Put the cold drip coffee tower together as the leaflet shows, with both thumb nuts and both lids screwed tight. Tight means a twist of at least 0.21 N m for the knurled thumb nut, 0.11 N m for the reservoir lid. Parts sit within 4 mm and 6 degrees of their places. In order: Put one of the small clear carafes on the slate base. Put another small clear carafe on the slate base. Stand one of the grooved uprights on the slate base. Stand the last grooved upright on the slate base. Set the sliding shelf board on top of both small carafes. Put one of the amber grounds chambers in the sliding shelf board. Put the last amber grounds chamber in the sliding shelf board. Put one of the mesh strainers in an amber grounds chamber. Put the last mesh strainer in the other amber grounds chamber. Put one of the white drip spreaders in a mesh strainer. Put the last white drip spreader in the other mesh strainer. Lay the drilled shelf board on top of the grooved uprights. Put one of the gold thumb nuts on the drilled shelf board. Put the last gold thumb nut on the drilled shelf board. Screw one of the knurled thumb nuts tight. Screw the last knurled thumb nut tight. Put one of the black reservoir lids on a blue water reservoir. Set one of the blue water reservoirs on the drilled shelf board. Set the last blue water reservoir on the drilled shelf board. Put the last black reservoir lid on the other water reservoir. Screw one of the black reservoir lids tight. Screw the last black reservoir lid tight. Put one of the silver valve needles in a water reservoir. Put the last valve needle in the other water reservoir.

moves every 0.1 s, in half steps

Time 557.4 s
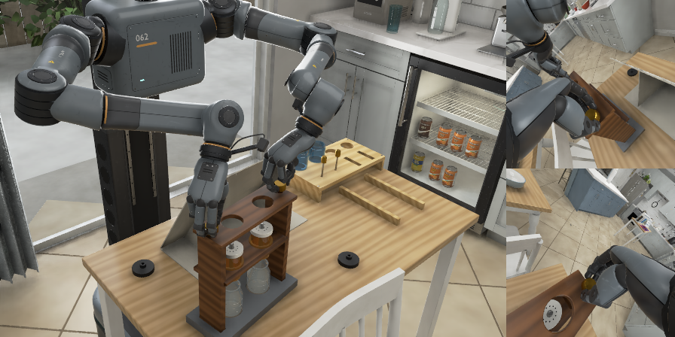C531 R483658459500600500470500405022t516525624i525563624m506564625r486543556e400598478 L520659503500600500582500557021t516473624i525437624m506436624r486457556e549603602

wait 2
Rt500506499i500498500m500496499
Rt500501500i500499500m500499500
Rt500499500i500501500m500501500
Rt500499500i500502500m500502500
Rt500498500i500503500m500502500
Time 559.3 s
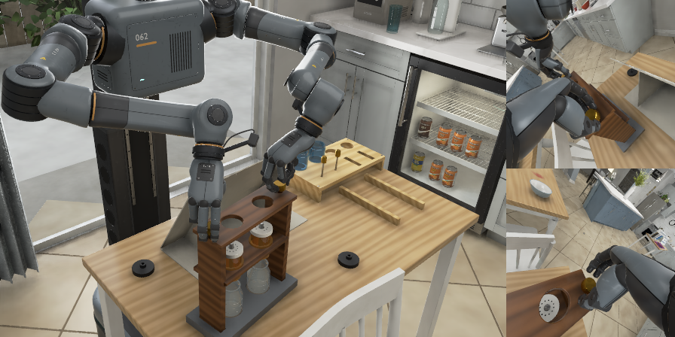C531 R483659459500600501497501400048t517514624i526579624m506579624r487540566e395596478 L520659503500600500582500557021t517473624i525437624m506436624r486457556e549603602

R501498502500438500500
R501498502501438497500e446478504
R501500502501438497500
R500500500500438500500
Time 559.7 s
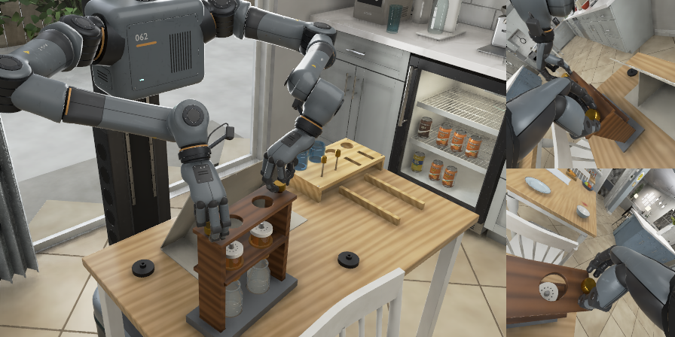C531 R484658460500600501543501410048t517514624i526579624m506579624r487540566e384592479 L520659503500600500582500557021t517473624i525437624m506436624r486457556e549603602

R498500501500438500500
R500498500501438497500
R501498502501438497500
R498498501502440499500e477476508
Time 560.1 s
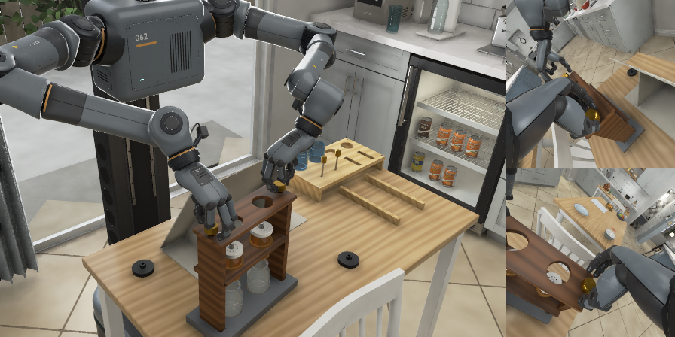C531 R483658460499600501579501438048t517515624i526579624m506579624r487541566e376589481 L520659503500600500582500557021t517473624i525437624m506436624r486457556e549603602

R498500501502438499500
R500498500501438497500
R500498500499440498500
R500498500500438500500
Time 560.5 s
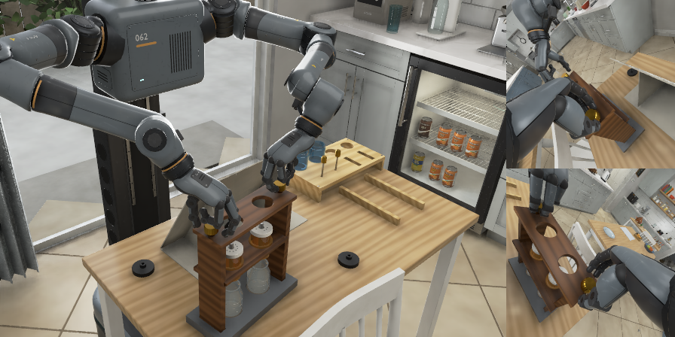C531 R483658460500600501598500479048t517515624i526579624m506579624r487541566e374585482 L520659503500600500582500557021t517473624i525437624m506436624r486457556e549603602

R500500500501438502500
R500500500500438500500
R498500501500438500500
R499500503500436500500
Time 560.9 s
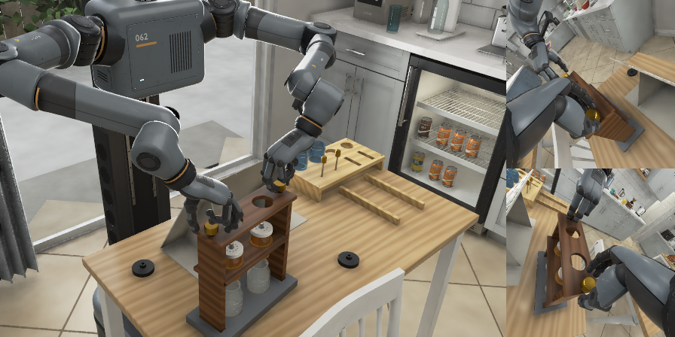C531 R483658460500600500597500525048t517515624i526579624m506579624r487541566e379585480 L520659503500600500582500557021t517473624i525437624m506436624r486457556e549603602

R499500503500438500500
R501500502502438499500e545522489
R500500500503436501500
R499502498501438502500
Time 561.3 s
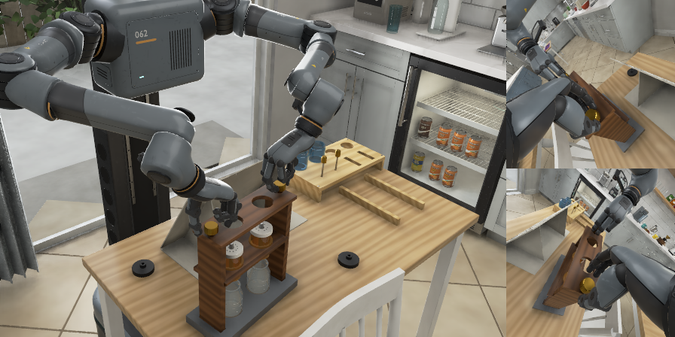C531 R483658460500600501575500566048t517515624i526579624m506579624r487541566e388590478 L520659503500600500582500557021t517474624i525437624m506436624r486457556e548602602

R498504501498438501500
R498500501500438500500
R497500499500438500500
R499500498498438501500e565504503
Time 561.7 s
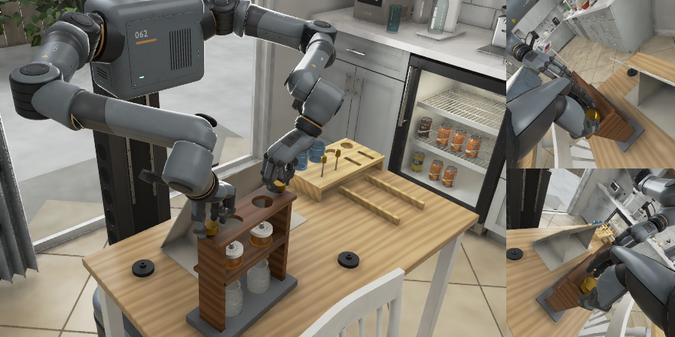C531 R482658460500600501537499593048t517515624i526579624m506579624r487540566e400595478 L520659503500600500582500557021t517474624i525437624m506436624r486457556e548602602

R499500498499438503500
R500500500499438503500
R500500500498438501500
R499500498498450501500
